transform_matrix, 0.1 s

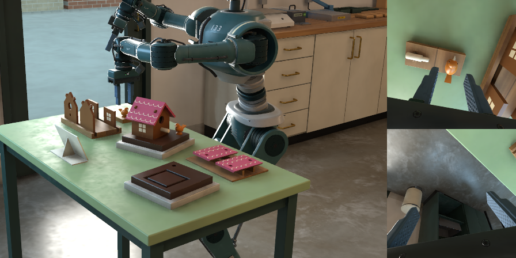R 428 -332 241, 40 -13 -91, 30 95 0, 110. L 429 -68 80, 0 0 -100, 94 34 0, 42. Base. Camera 880 2028 678, -31 -90 -31, -95 32 3
right matrix: -0.866 0.298 0.402 0.428 0.269 0.955 -0.128 -0.332 -0.422 -0.003 -0.906 0.241; gripper: 0.110
left matrix: -0.344 0.939 -0.004 0.429 0.939 0.344 0.005 -0.068 0.006 -0.003 -1.000 0.080; gripper: 0.042
base: 0.000 0.000 0.000

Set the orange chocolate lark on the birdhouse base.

left matrix: -0.344 0.939 0.005 0.429 0.939 0.344 -0.003 -0.069 -0.005 0.004 -1.000 0.061
